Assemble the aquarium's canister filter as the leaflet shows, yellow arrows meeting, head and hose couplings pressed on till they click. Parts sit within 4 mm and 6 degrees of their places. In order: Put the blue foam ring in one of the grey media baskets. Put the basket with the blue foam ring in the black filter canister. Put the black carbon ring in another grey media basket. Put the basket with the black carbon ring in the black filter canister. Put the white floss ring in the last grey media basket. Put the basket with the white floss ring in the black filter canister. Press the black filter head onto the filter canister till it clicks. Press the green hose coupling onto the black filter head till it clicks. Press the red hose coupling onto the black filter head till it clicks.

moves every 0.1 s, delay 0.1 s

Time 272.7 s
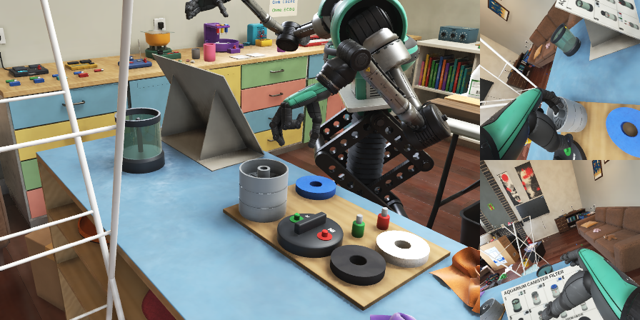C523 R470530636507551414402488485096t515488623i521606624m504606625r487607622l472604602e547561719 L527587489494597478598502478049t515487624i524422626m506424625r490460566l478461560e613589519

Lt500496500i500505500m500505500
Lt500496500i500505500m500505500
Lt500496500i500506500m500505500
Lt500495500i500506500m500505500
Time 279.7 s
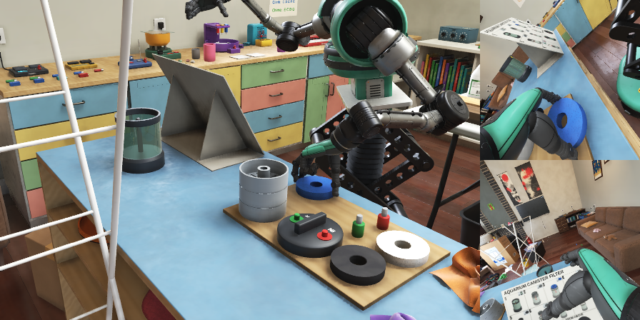C523 R470530636507551414402488485096t515488623i521606624m504606625r487607622l472604602e547561719 L543621503490599493571502429096t515511623i524397625m506399625r490460566l478461560e630584534

Lt500492502i500502501m500501500
Lt500487503i499505502m500502501r500500498l501499498
Lt500484503i499507502m500505501r500500497
Lm500507501l501500497
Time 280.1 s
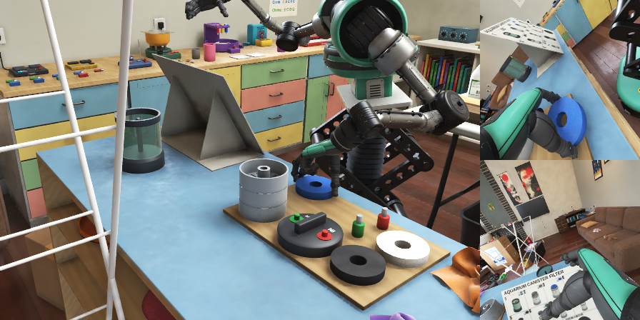C523 R470530636507551414402488485096t515488623i521606624m504606625r487607622l472604602e547561719 L543621503490599493571502429096t515508624i524396625m506398625r490460565l479461559e630584534

Lt500487502r500500497l501500497
Li500507502r500500497
Lr500500497l500500498
Lr500500497l500500498
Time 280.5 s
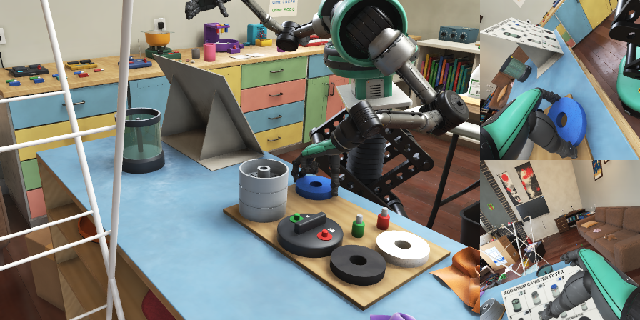C523 R470530636507551414402488485096t515488623i521606624m504606625r487607622l472604602e547561719 L543621503490599493571502429095t515508624i524397625m506399626r490460561l479460555e630584534

hold
L499497499r500499497l500499498
L498484498499496500500
L495469496498492501500
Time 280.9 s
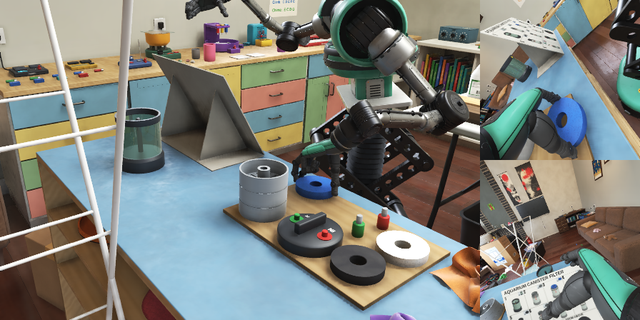C523 R470530636507551414402488485096t515488623i521606624m504606625r487607622l472604602e547561719 L543618503490599493572502431095t515509624i524397625m506399626r490459558l479460553e630584533

L492457492497487501500r500499499l500499498
L487452487497484501500
L482452483497482501500
L478455480496482502500r499499499
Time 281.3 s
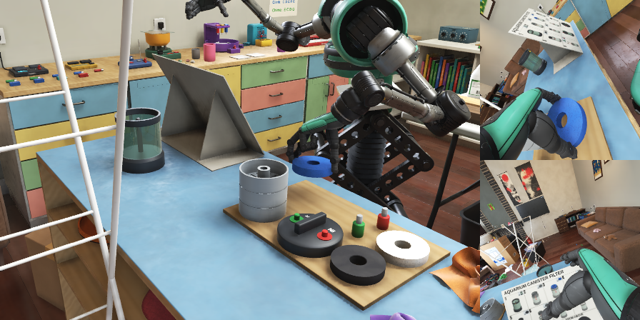C523 R470530636507551414402488485096t515488623i521606624m504606625r487607622l472604602e547561719 L538600498491599486585501447095t515509624i524397625m506399626r490458557l478459551e627583527

L474459476496482502500
L470464474496482502500
L465471471496482502500
L462479470496482502500
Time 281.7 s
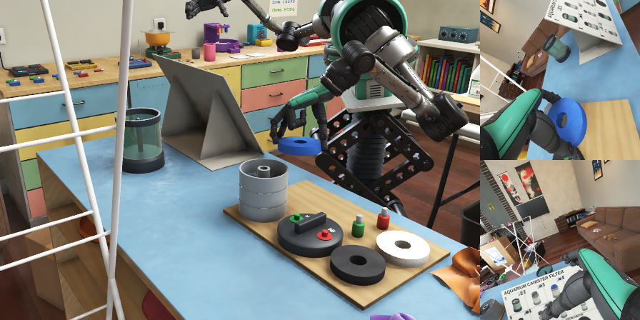C523 R470530636507551414402488485096t515488623i521606624m504606625r487607622l472604602e547561719 L526585487493598479596501471095t515509624i524397625m506399626r490458556l478459551e618580512

L459490469495482502500
L460500471495482501500
L473510483496485501500
L488515497497490502500
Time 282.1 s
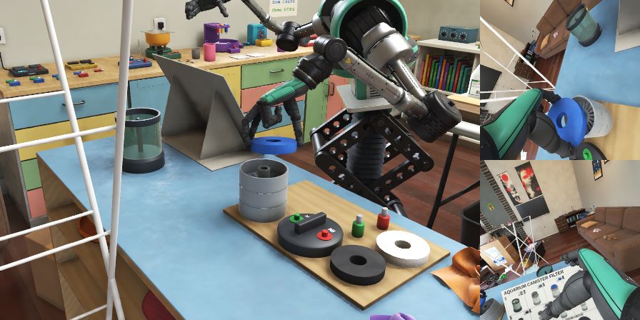C523 R469530636507551414402488485096t515488623i521606624m504606625r487607622l472604602e547561719 L511583476498596473600501495095t514508624i524397625m506399626r490458556l478459551e608576502

L498512503498495502500
L501505502499498501500
hold
hold
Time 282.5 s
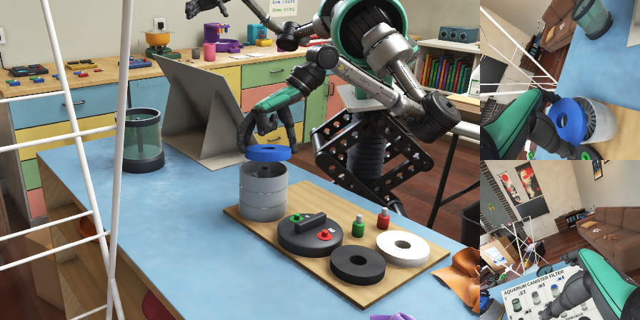C523 R470530636507551414402488485096t515488623i521606624m504606625r487607622l472604602e547561719 L510586477498596471600502500095t514508624i524398625m506399626r490458556l478459551e609577503

hold
hold
L497505503501500500500
L495510506502500501500
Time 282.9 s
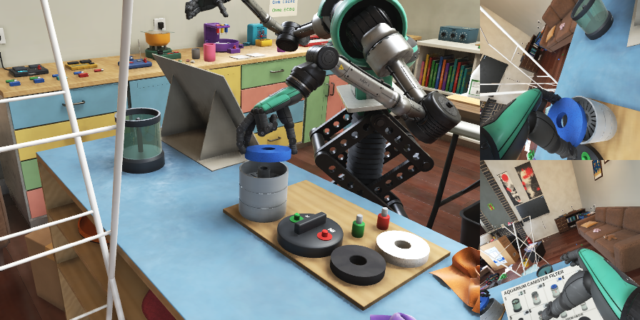C523 R470530636507551414402488485096t515488623i521606624m504606625r487607622l472604602e547561719 L510587477498596471600502500095t514508624i524398625m506399626r490458556l478459551e609577503

L495513505502500501500
L498513503502500501500
L500510501
L501506501
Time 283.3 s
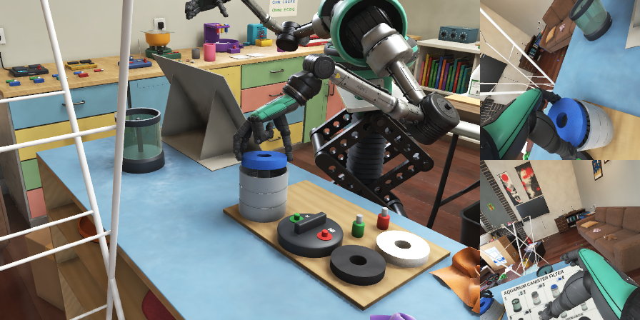C523 R470530636507551414402488485096t515488623i521606624m504606625r487607622l472604602e547561719 L509592479497597474600504500095t514508624i524398625m506399626r490458556l478459551e609579505

L500502503
L500500504
L500500503502500500500
L500502500505500500500t501484503i499505501r500499500
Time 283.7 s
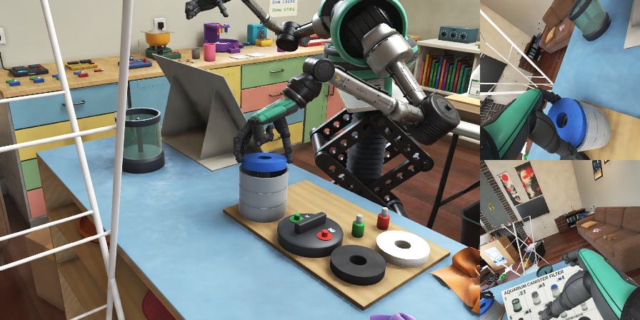C523 R470530636507551414402488485096t515488623i521606624m504606625r487607622l472604602e547561719 L509593480497597475600504500092t514507624i524399626m506400626r489458556l478459551e610579506

L500503498508500500500
L500504498509500500500
L500505497509500500500
L500504498508500501500
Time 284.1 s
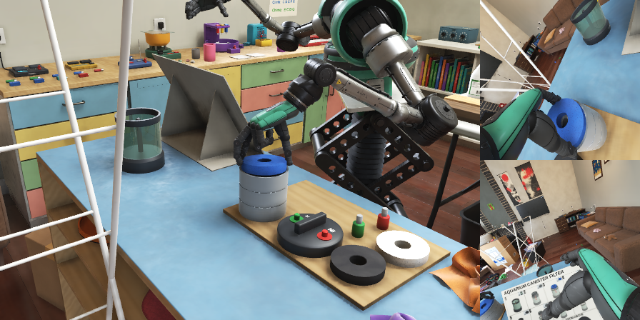C523 R470530636507551414402488485096t515488623i521606624m504606625r487607622l472604602e547561719 L508595480497599487600503501095t514509624i524398626m506399626r490457556l478459551e608580506

L500502499505500501500
hold
Lm500505500
Lm500504500
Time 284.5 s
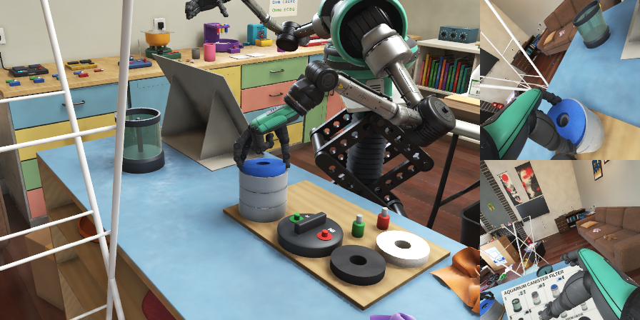C523 R470530636507551414402488485096t515488623i521606624m504606625r487607622l472604602e547561719 L508595480496600491600504501076t515496626i523405627m506404626r490457556l478459551e608581506

Lt500495500i500498500m500502500
hold
hold
Lt500505500i500497499m500497500r500501502l500501501
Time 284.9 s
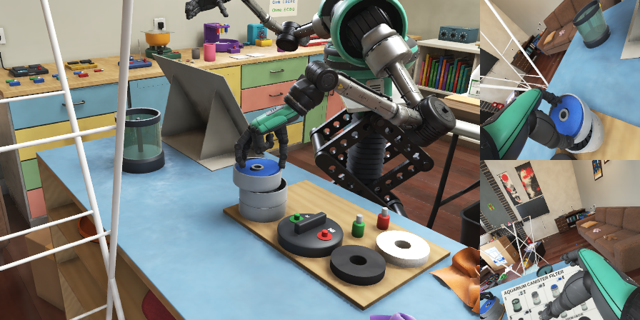C523 R470530636507551414402488485096t515488623i521606624m504606625r487607622l472604602e547561719 L508595480496600491600504501072t515492626i523404627m506406626r490457556l478459551e608581506

L500500500500499500500t500514498i501493498m500491499r500502506l501502505
Lt500519497i501491497m500489499r500502508l500502505
Ll500501507
Lm500496500r500500502l500500503
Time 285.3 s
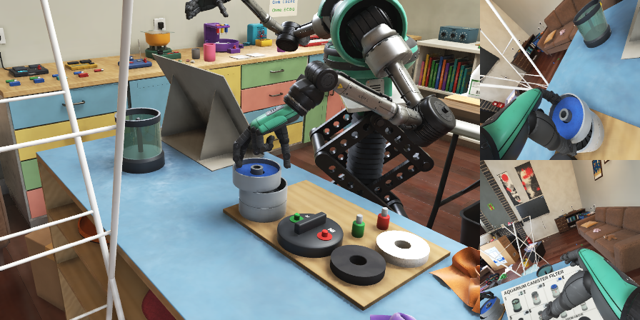C523 R470530636507551414402488485096t515488623i521606624m504606625r487607622l472604602e547561719 L508596479496600491600504502096t515510624i524396624m506395625r490459564l478461556e608581506

Lr500500502
Ll501500502
L500499499501500499500
L500494498501501498500r500501501l500500501
L499489497501501497500
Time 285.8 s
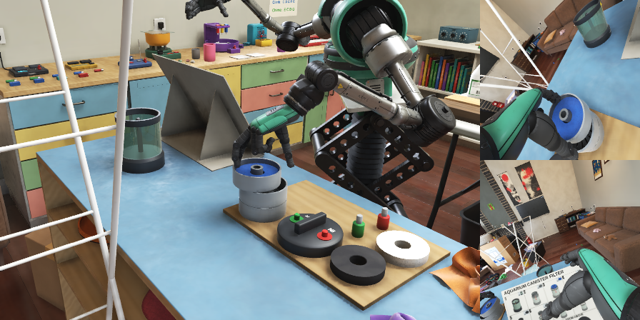C523 R470530636507551414402488485096t515488623i521606624m504606625r487607622l472604602e547561719 L509596479497600491600503502096t515512623i524394624m506394625r490459566l479461560e607581506

L499491498501501497500
hold
hold
Li500501501
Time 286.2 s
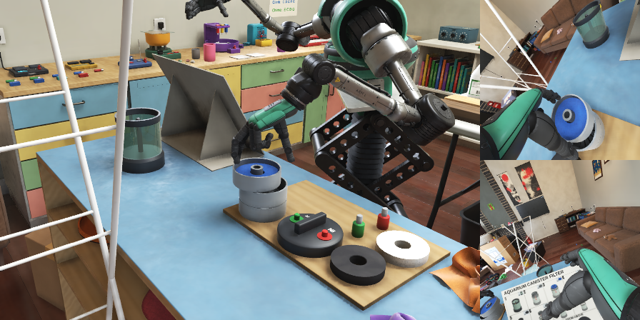C523 R470530636507551414402488485096t515488623i521606624m504606625r487607622l472604602e547561719 L508593479500600493600500500096t515512623i524394624m506394625r490460566l478461559e605578503

L499500500t500494501i500511501m500506500
L497501501t500489501i500516501m500512500
L495501501t500488501i500513500m500512500
L495502502t500487500i500511500m500512500
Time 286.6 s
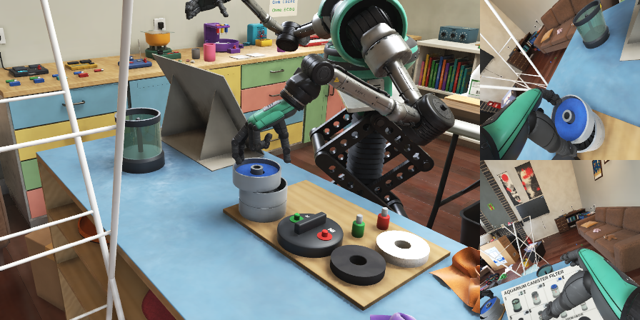C523 R470530636507551414402488485096t515488623i521606624m504606625r487607622l472604602e547561719 L508593479500600493600500500084t515504624i524408625m506402625r490460566l478461559e605578502

L496502502t500488500i500512500m500512500
L497503502t500487500i500513500m500512500
L497503501t500487500i500506500m500512500
L497503500t500490500i500505500m500510500
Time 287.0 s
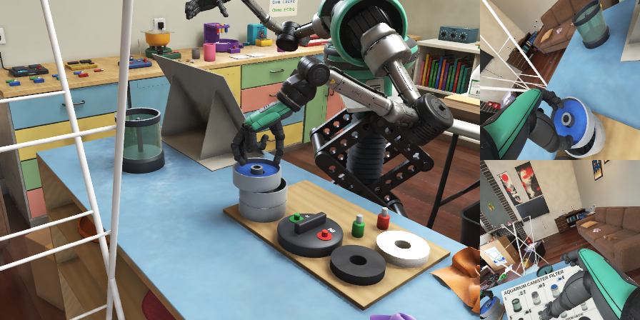C523 R470530636507551414402488485096t515488623i521606624m504606625r487607622l472604602e547561719 L506594480500600493600500500054t515489624i524422625m506417625r490460566l478461559e604578502

L497503500t500497500m500505500
L498505501t500498500m500503500
L499508501i500502500m500502500
L500510500t500493499i499504500m500504499r500500498l501500498
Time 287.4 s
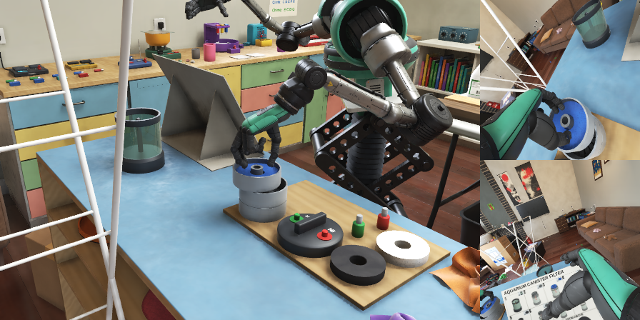C523 R470530636507551414402488485096t515488623i521606624m504606625r487607622l472604602e547561719 L505596480500600493600500500041t515482624i524426625m506425625r490460566l478461559e604579502

L500507500t500499500i500501500m500501500r501500500l501500500
L500502501500500501500i500499500r500500501
Lr500500501l500500501
L500500500m500499500
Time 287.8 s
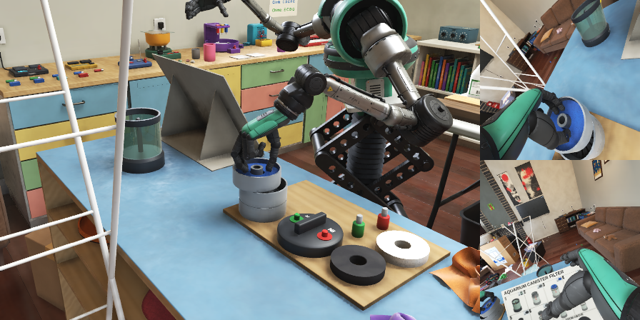C523 R470530636507551414402488485096t515488623i521606624m504606625r487607622l472604602e547561719 L505598480499600493600501500039t515480624i524426625m506427625r490460566l479461559e604579503

Lt500497500i500503500m500503500
Lt500495500i500505500m500505500
L500501499t500495500i500505500m500505500
Lt500496500i500505500m500505500
Lt500496500i500505500m500505500
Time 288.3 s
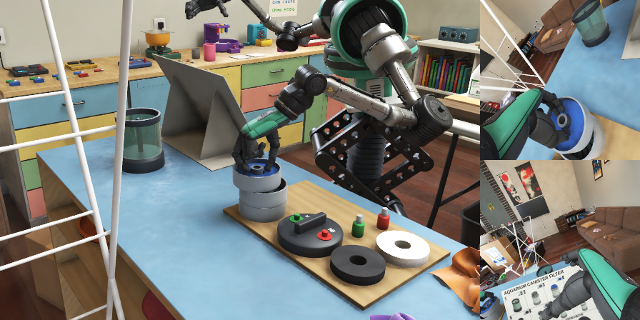C523 R470530636507551414402488485096t515488623i521606624m504606625r487607622l472604602e547561719 L504598480499600493600501500030t515476624i524431625m506431625r490460566l479461559e604579503

Lt500496500i500505500m500505500
Lt500495500i500505500m500505500
Lt500500499i500506500m500505500
Lt500496499i500502499m500502499
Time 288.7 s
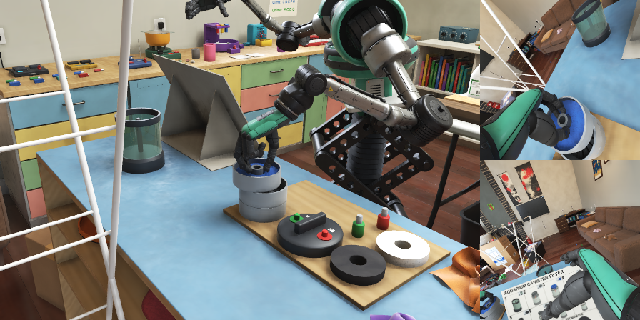C523 R470530636507551414402488485096t515488623i521606624m504606625r487607622l472604602e547561719 L504598480499600493600501500023t515474625i524435626m506436626r490460566l479461559e604579503

Lt501488497i499506498m500506497r500500498l500500499
L501501500t502481495i498507497m500507496r500500497l500500497
L501500500t502479494i498509497m500508496r500500497l501500497
L498498499t502480495m499509497r500500497
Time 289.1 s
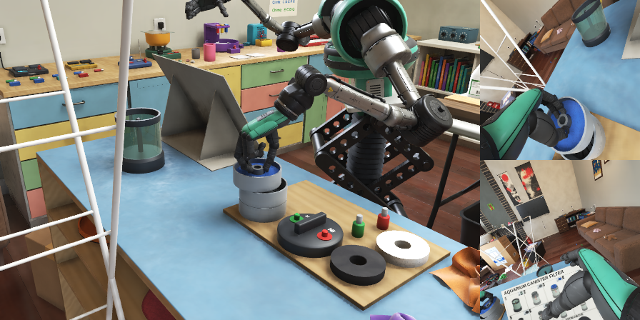C523 R470530636507551414402488485096t515488623i521606624m504606625r487607622l472604602e547561719 L505598480499600493600501500020t515473624i524437625m506438625r490460565l479461558e604580503

L487492496500502500500t501484495r500500497l501499498
L472485494500504500500i499508498r500500497l500500498
L458481496500507500500m500509496r500500497l500500498
L449481501500508500500r500500497l500500498e458471471
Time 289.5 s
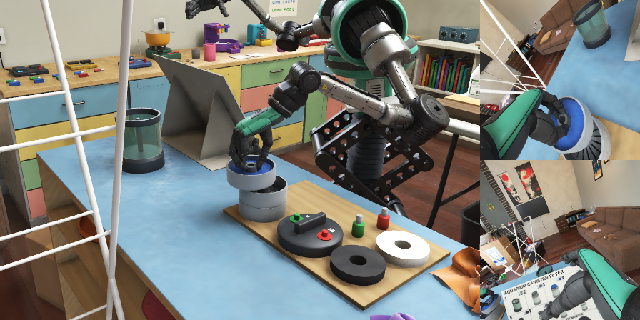C523 R470530636507551414402488485096t515488623i521606624m504606625r487607622l472604602e547561719 L497595478499600493600501497016t515469624i524437625m506438625r490460561l479461555e595575496

L446481507500509500500
L447481512500509501500r500499498l500499498
L448482518500509501500
L450483522500509501500
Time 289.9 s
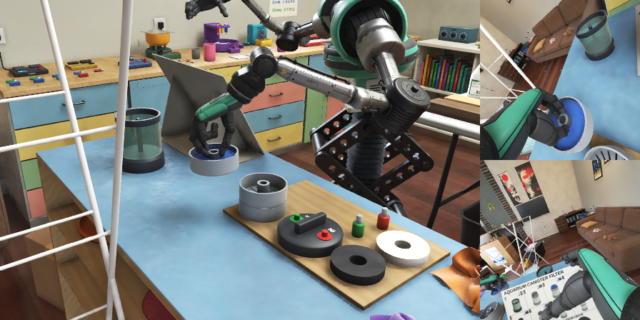C523 R470530636507551414402488485096t515488623i521606624m504606625r487607622l472604602e547561719 L478588481499600493599500485018t515471624i524437626m506438625r490460558l479460553e581564488

L461486520500507501500m500509496r500499499l500499499e471450489
L473489517500505501500e481443492
L481492512501504501500e486425496
L482492510501503501500r499499499l500499499e482422505
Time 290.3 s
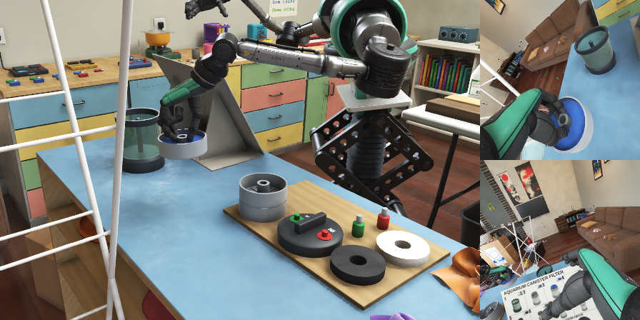C523 R469530636507551414402488485096t515488623i521606624m504606625r487607622l472604602e547561719 L461582490499600493597499474019t515471624i524436626m506438625r490459557l478459551e567533483

L477492515501503501500e474440513
L467490526501506501500e464458519
L460490534501508501500
L457489541501509501500
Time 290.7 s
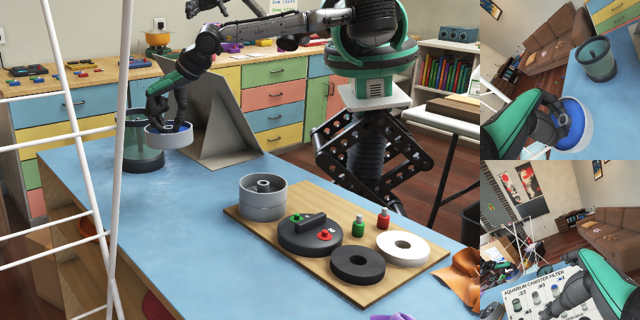C523 R470530636507551414402488485096t515488623i521606624m504606625r487607622l472604602e547561719 L450578497499600494595499468019t515471624i524437626m506438625r490458556l478458551e553513490

L460490545501509501500
L464491547501509501500
L468492550501509501500
L473494553500509501500
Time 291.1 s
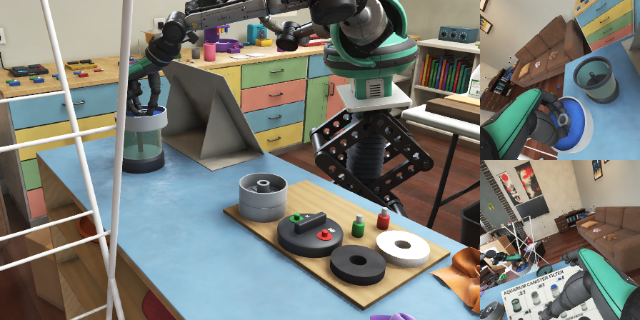C523 R470530636507551414402488485096t515488623i521606624m504606625r487607622l472604602e547560719 L434574515498600495590500456019t515471624i524437626m506438625r490458556l478458551e536510502

L478496555500509501500
L486500556501509501500
L493503554501509500500
L500505543501507500500
